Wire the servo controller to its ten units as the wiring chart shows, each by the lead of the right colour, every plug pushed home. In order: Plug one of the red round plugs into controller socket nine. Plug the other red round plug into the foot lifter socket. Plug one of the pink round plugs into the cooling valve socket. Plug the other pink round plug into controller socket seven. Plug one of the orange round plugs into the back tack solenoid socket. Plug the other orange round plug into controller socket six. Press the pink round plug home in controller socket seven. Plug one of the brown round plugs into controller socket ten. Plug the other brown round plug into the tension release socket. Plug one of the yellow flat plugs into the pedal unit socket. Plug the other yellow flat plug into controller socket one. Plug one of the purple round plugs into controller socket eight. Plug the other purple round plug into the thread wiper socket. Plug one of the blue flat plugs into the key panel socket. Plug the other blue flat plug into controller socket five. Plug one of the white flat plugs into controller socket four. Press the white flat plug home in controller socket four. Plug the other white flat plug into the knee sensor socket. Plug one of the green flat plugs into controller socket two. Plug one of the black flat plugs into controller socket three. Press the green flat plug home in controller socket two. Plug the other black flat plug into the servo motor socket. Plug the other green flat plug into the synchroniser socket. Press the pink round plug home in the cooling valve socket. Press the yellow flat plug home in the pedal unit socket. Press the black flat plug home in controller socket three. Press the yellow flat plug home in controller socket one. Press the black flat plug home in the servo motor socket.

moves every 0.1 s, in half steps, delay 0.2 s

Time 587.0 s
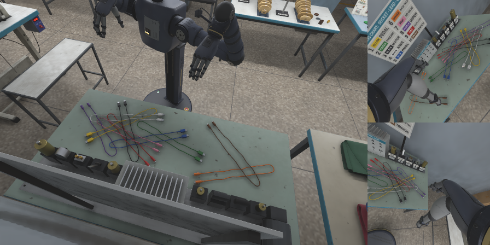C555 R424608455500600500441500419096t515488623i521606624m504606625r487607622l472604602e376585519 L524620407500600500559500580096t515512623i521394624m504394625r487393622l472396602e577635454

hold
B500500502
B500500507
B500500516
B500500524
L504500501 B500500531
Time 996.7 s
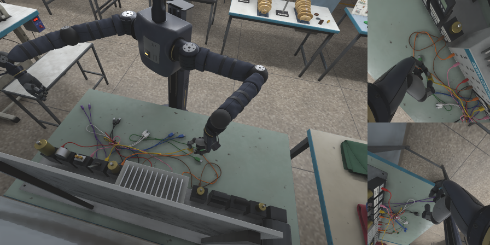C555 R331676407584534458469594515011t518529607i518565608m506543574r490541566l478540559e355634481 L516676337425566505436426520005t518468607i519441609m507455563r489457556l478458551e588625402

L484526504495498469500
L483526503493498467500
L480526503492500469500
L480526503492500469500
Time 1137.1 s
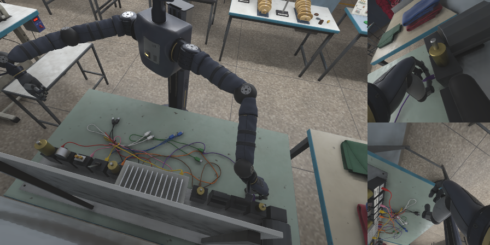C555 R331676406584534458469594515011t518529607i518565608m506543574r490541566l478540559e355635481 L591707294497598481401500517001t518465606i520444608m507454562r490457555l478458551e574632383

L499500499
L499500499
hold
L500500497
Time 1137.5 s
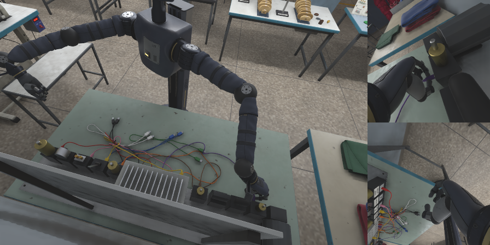C555 R331676406584534458469594515011t518529607i518565608m506543574r490541566l478540559e355635481 L591707293497598480402500518001t518465606i520444608m507454562r490457555l478458551e574632383

hold
L499500496
hold
L499500496t503492496m500501501
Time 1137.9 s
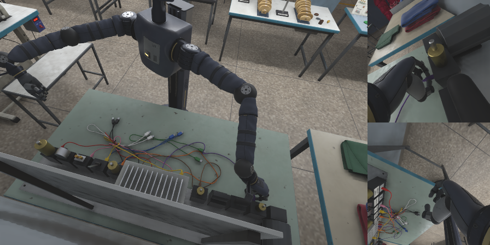C555 R331676406584534458469594515011t518529607i518565608m506543574r490541566l478540559e355635481 L591707293497598480402500518001t518465606i520444608m507454562r490457555l478458551e574632382

L499500496t503490495i501510493
L500500500t503487494i502513492
Lt503486493i502513491
hold
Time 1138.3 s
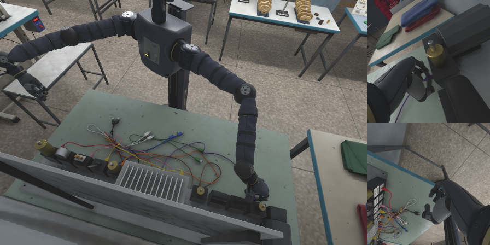C555 R331676407584534458469594515011t518529607i518565608m506543574r490541566l478540559e355635481 L591707292497598480402500518000t518465605i519444607m507455563r490457555l478458551e574632382

hold
hold
hold
L499500499t502485492i502515490
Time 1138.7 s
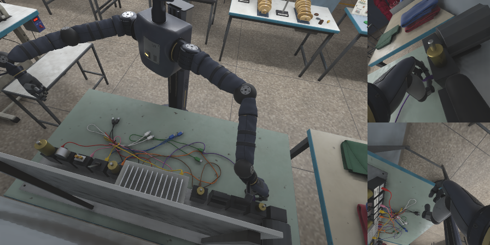C555 R331676407584534458469594515011t518529607i518565608m506543574r490541566l478540559e355635481 L591707292497598480402500518000t519465606i520444608m507455563r490457555l478458551e574632382

L497500494t503483490i503516488
L496500490
L497500489t503483491
L499500487
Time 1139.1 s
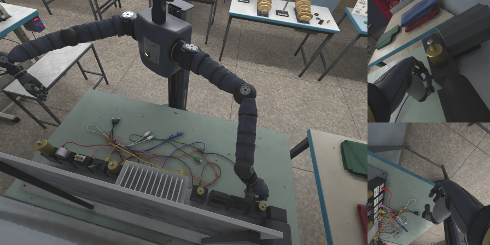C555 R331676407584534458469594515011t518529607i518565608m506543574r490541566l478540559e355635481 L590707292497598480402500518000t518465605i519444607m507455563r490457555l478458551e573632381

L497500486
L496500487
L496500487
L494500486
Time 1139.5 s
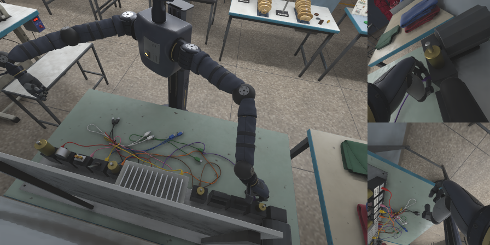C555 R331676407584534458469594515011t518529607i518565608m506543574r490541566l478540559e355635481 L591707291497598480402500518000t516465605i519444608m507455563r490457555l478458551e572632380

L494500486
L494500486
L493500487
L493500487
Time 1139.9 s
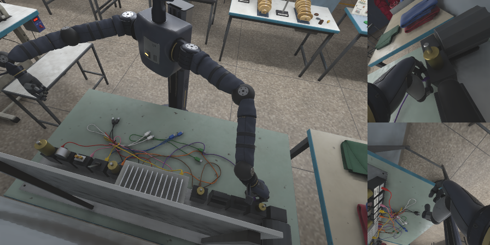C555 R331676407584534458469594515011t518529607i518565608m506543574r490541566l478540559e355635481 L591707290497598480402501518000t516465605i519444607m507455563r490457555l478458551e571631379

hold
L493500487
L494500486
L493500484
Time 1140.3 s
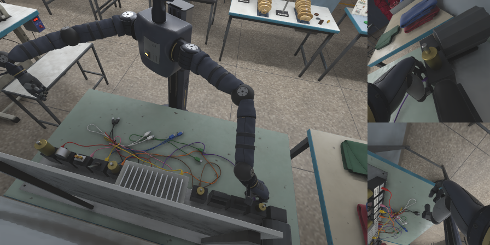C555 R331675407584534458469594515011t518529607i518565608m506543574r490541566l478540559e355635481 L590707290497598480402501518000t516465605i519444607m507455563r490457555l478458551e570631379

hold
hold
L493500484
hold
Lt505483490
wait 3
